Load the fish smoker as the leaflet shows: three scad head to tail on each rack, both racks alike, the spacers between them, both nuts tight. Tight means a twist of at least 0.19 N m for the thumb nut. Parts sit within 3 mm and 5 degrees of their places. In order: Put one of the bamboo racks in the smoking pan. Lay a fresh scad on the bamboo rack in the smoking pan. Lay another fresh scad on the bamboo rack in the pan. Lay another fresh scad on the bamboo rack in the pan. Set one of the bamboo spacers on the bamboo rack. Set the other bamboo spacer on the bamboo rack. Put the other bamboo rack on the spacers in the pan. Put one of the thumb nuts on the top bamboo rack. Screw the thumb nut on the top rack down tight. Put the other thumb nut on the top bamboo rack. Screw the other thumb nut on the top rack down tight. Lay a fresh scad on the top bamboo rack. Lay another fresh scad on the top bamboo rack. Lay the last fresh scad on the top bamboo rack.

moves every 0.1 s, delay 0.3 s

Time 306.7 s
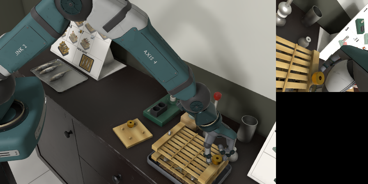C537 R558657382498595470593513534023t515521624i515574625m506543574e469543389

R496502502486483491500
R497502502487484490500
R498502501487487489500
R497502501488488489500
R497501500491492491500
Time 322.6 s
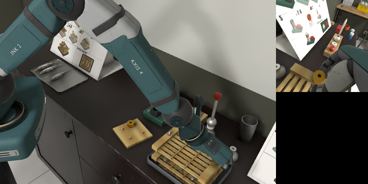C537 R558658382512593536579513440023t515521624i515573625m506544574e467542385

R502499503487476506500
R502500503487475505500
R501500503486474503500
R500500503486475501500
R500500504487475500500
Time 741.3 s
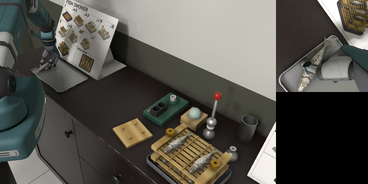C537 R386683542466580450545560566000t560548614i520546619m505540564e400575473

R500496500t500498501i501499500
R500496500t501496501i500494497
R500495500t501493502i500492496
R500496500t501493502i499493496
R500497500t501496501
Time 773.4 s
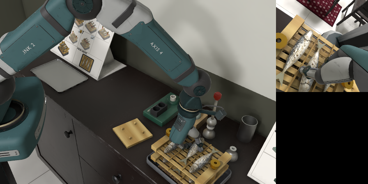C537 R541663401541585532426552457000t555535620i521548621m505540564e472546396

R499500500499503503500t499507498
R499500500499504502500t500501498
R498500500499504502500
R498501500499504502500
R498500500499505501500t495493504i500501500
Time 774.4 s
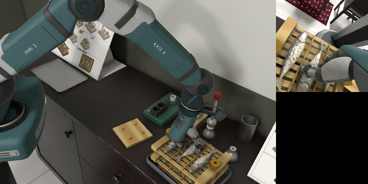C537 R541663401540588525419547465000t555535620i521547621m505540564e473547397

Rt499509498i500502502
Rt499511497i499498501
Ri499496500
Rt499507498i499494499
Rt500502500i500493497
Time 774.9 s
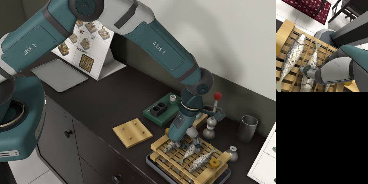C537 R540663401540588524418546467000t556538618i521550622m505540564e472547397

Rt501497501i500496497
Rt503491502i502502500
Rt503488502i502507501
R501500498t503489501i502507501
Rt502498500i500504501
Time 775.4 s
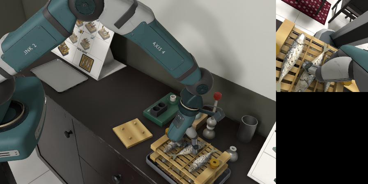C537 R540663401540589524418546467000t557543617i520543620m505540564e472547397

Rt501503499i499500500
Rt500505499i499498500
Rt499504499
hold
hold
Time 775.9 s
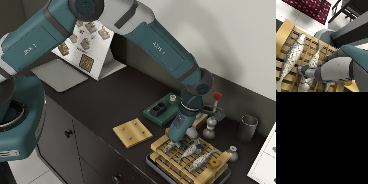C537 R540663401540589524418546467000t561535618i521549621m505540564e472547397

R500499500
R500497500
R500497501t500501500
R501498501
R502499501
R502500502
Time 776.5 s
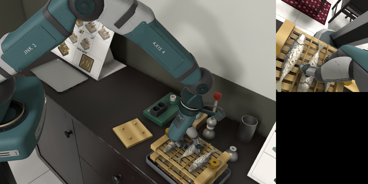C537 R540662401540588524418546467000t560538617i521547621m505540564e472547397

R502500502
R503499502
R503499502
hold
R501500501
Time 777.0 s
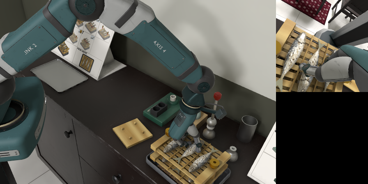C537 R541662402540589524418546467000t560539617i521547621m505540564e473547397

hold
hold
hold
hold
R500501500
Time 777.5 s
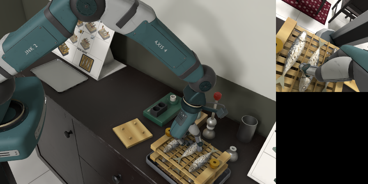C537 R542661403540589524418546467000t560539617i521547621m505540564e473548398

R500501501
R500501501
hold
R499500501
R499500502
hold
R499500501
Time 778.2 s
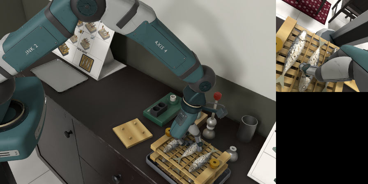C537 R542662403540589524418546467000t560539617i521547621m505540564e473548398

hold
hold
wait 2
R500497500
R500494499
R500490499
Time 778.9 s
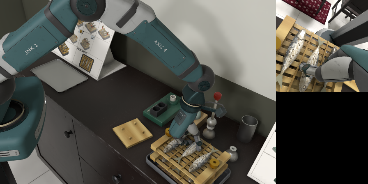C537 R541662404540589524418546467000t560539617i521547621m505540564e473548398

R499484499
R496474501500498500500
R493464504501496500500
R487457508501491498500
R484458509502488497500
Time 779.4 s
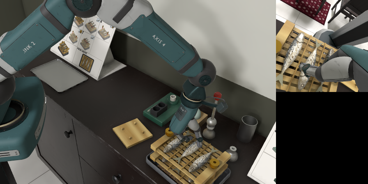C537 R541654403540588524418546466000t560539617i521547621m505540564e469543398

R489474506501491498500
hold
R501501500
hold
R498499500500499500500t488496504i502516504m500496514
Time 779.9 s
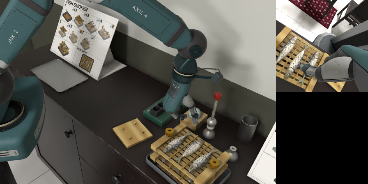C537 R535638407539586532426550456000t560539617i521547621m505540564e458533398

R493495505501495499500t459478508i503527505m500518552
R487491511501491498500t460470508i503541504m501545558
R482487515501488498500t472459503i501539502m501560545
R480486516501487498500t487466498i500533498m501554515
R480486516501486498500
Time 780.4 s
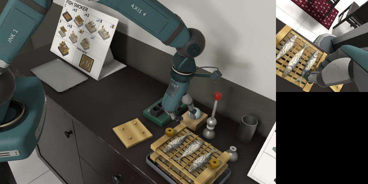C537 R532636410538586535430551451025t528522625i524573626m505551611e455531399

R479485517501485498500m500515499
R479485518501484498500
R479486520501483498500
R478488522501484498500
R477489523501484498500
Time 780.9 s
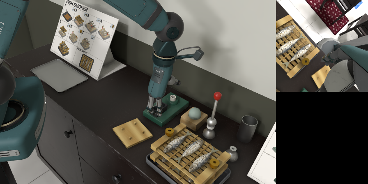C537 R520628420530583547448556435096t516488623i523603625m506606626e442523400

R478491524501484498500
R479493524501485498500
R480495523501485499500
R481495522501486499500
R482496521501487498500
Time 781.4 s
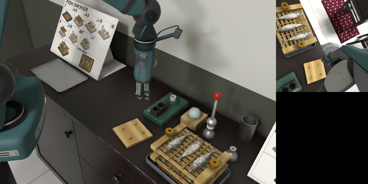C537 R507622433518581556472559424096t516488623i523603625m506607626e430519401

R484496518501489498500
R491498510500494499500
R498499503500498500500
hold
R500500500
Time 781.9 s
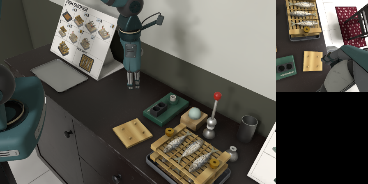C537 R498620443508580560490560421096t516488623i523603625m506607626e424518401

hold
hold
hold
hold
hold
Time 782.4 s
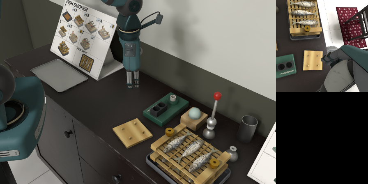C537 R498620443507580560490560421096t516488623i523603625m506607626e424518401

hold
hold
hold
hold
hold
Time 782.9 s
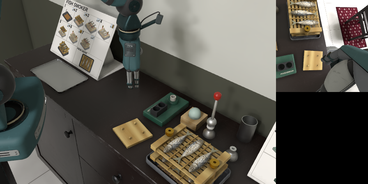C537 R498620443507580560490560421096t516488623i523603625m506607626e424518401

hold
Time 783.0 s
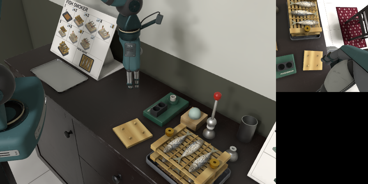C537 R498620443507580560490560421096t516488623i523603625m506607626e424518401

hold
hold
hold
hold
hold
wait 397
done
